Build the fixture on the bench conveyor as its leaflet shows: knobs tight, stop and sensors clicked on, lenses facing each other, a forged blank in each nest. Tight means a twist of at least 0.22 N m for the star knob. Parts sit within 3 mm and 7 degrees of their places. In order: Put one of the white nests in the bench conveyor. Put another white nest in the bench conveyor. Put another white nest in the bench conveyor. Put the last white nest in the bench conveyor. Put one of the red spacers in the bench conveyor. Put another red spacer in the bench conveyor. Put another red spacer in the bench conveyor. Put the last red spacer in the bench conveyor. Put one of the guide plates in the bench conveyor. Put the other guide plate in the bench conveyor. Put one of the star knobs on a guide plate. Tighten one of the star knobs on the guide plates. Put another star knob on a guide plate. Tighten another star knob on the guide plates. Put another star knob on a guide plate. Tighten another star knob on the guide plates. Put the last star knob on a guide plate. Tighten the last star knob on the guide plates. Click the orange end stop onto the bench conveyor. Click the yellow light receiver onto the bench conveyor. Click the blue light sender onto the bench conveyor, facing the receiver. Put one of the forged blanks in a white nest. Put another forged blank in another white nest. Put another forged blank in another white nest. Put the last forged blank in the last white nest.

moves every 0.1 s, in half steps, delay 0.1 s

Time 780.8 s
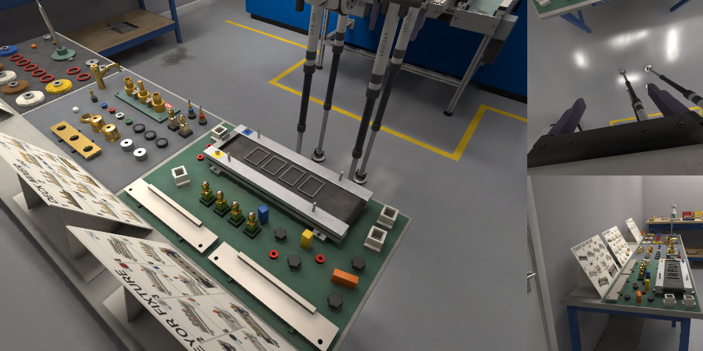C547 R593592475500600500421500561110e507556489

hold
B502502500
B508507500
B516514500
B524521500
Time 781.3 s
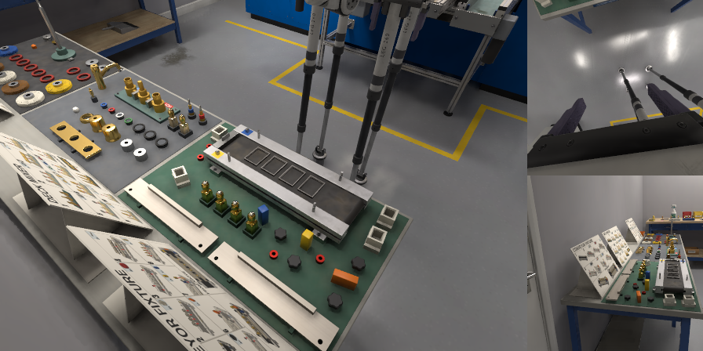C547 R593592473500600500421500561110e507556488

B530527500
B536532500
B541536500
B544539500
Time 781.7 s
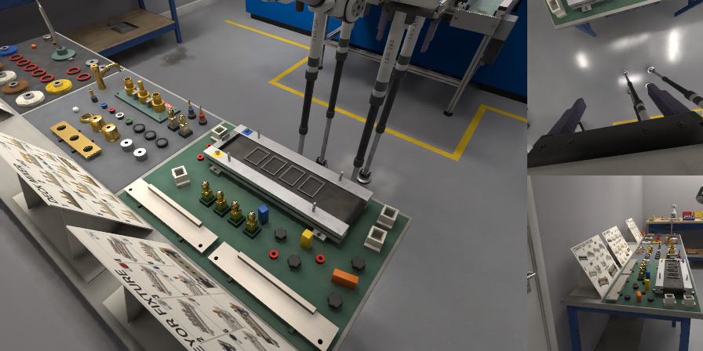C547 R595592454500600500421500561110e508556472

B546541500
B546541500
B545540500
B542537500
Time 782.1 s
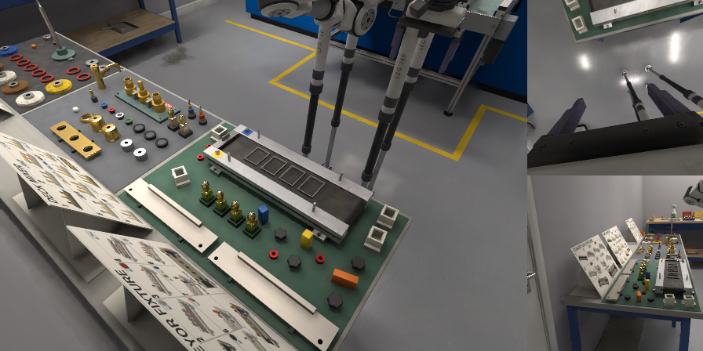C547 R596592428500600500421500561110e510556446

B538534500
B533529500
B527524500
B520518500
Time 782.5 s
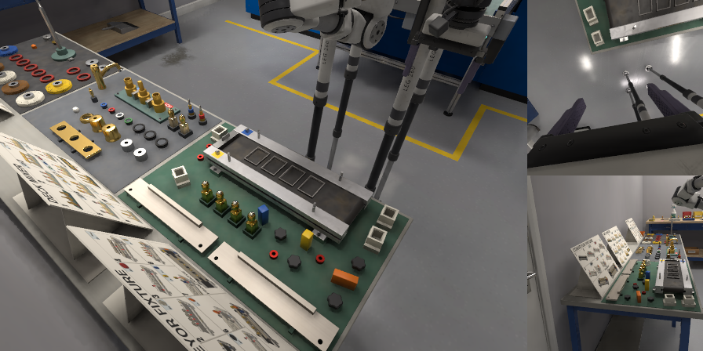C547 R598592407500600500421500561110e511556423

B512511500
hold
hold
hold
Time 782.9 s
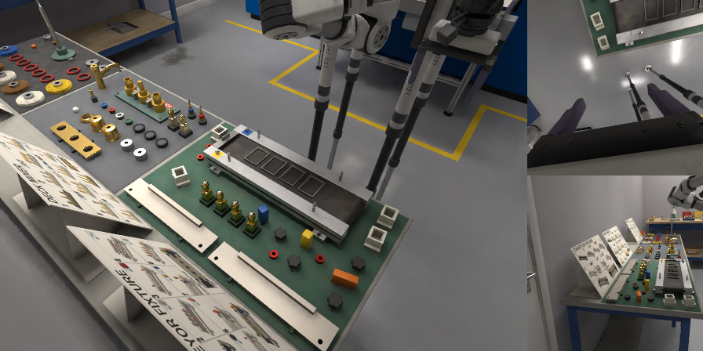C547 R598592401500600500421500561110e512556415

hold
hold
hold
hold
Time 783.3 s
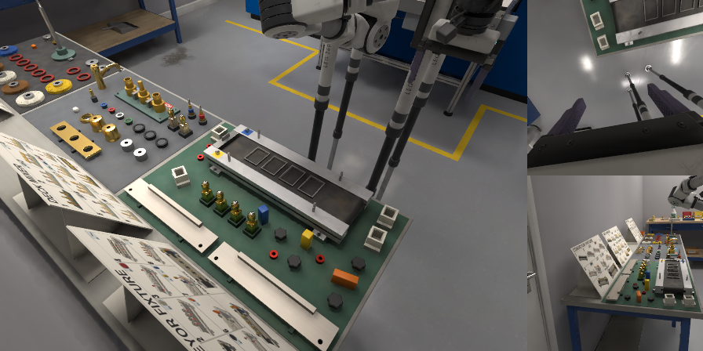C547 R598592401500600500421500561110e512556416

E497501
E481505
E457512
E441516
E445515
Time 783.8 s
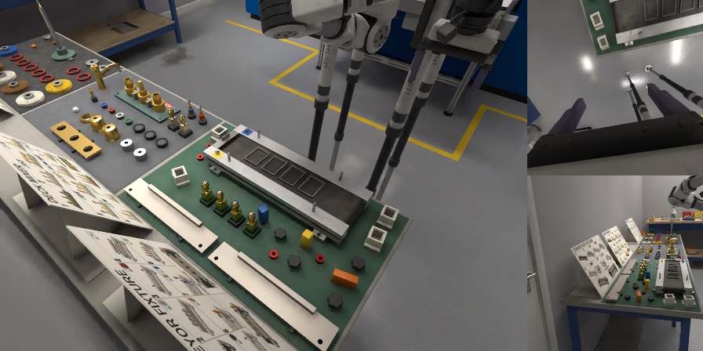C547 R598592401500600500421500561110e512556416

hold
hold
hold
hold
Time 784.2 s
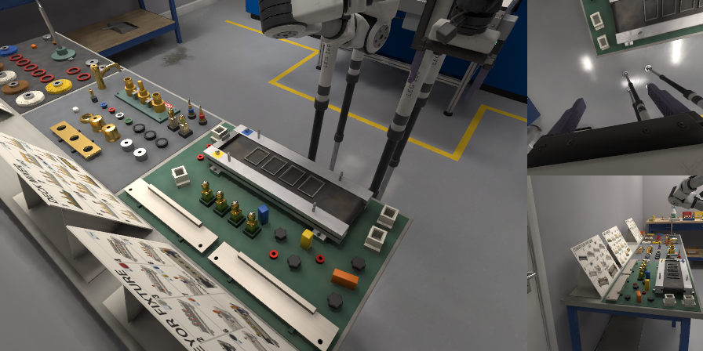C547 R598592401500600500421500561110e512556416

hold
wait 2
R484506495498500501500
R463512488
R441520482497500502500e457512546
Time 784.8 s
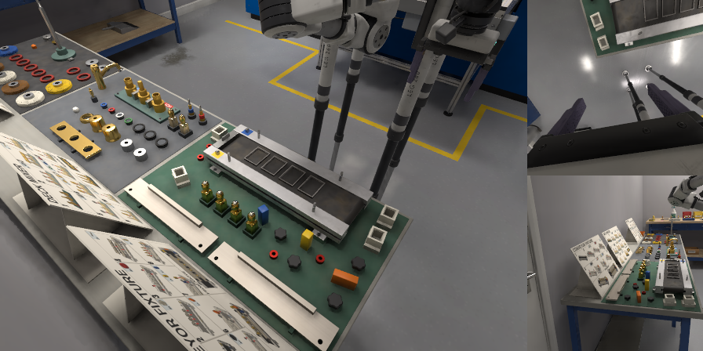C547 R597592401500600500421500561110e511557416

R427526477495500504500e448502564
R421526475495500504500e450508566
R423526471495500504500e455500570
R421526469494500505500e461504568
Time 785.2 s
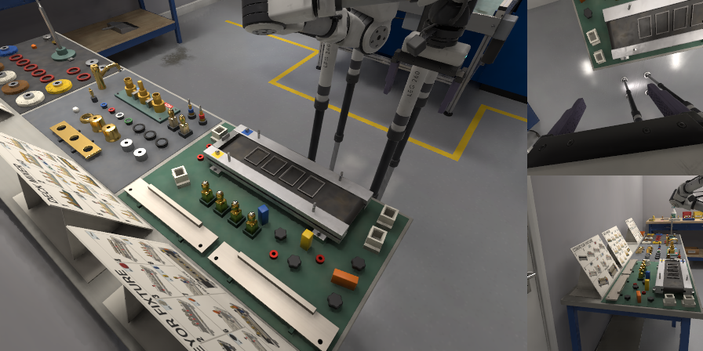C547 R583597396498600497421500561110e501560428

R418522472494500505500e464520558
R419522473495500504500e467526553
R421524472495500504500e476500561
R420524471494500505500e479498561
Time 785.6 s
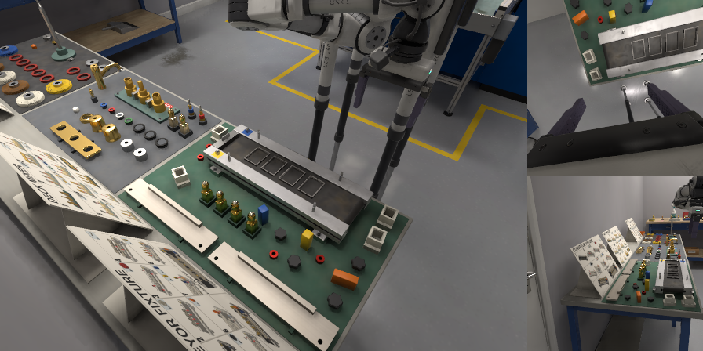C547 R565603390495600493421500561110e493563441

R418524472494500505500e479514551
R419526473495500504500e480528543
R419526473495500504500
R421526472494500505500
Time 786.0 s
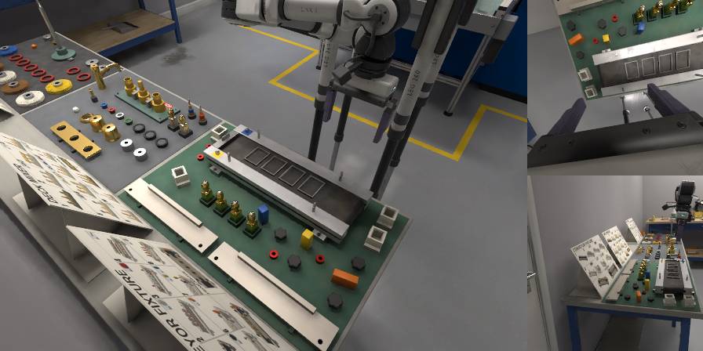C547 R548608384492599490421500561110e488566452

R423526471494500505500
R420526471495500506500
R421522472496500505500e492518526
R436518478495500504500e496512521
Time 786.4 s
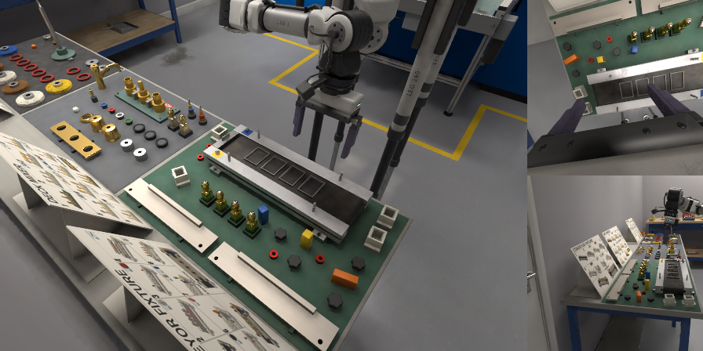C547 R529614377489598486420500561110e485573461

R455512484
R477506493
R493502498
hold
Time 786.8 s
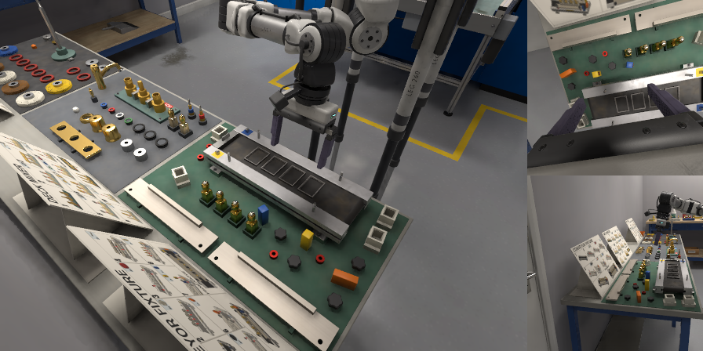C547 R521617375488598484420500561110e485575463

hold
hold
R489504486497500502500
R477508470492500506500
R462514453489500508500
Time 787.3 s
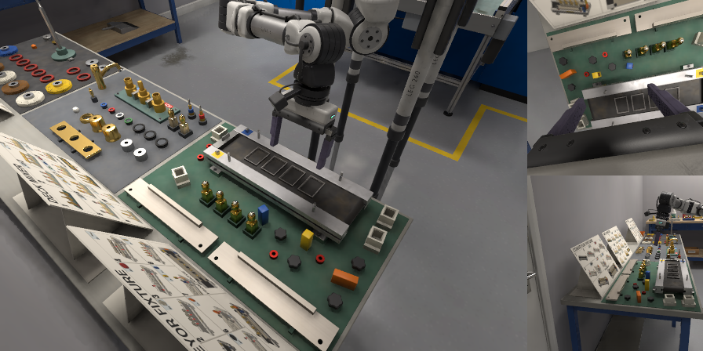C547 R520617374487598483420500561110e485575462

R451516442487500510500e502508486
R447516437486500511500e502506483
R446516436484500512500e501510484
R444518437484500512500e501514484
